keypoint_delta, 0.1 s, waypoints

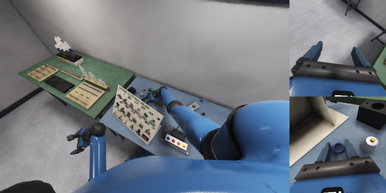R -15 788 524, -82 54 -18, -21 0 98, 45. L -424 645 121, -80 57 -19, -24 0 97, 94. Base. Camera 1596, 0 80 60, 100 0 0

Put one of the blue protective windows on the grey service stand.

R500500499492501534507501470 L500499500499501499501502500 B500500500
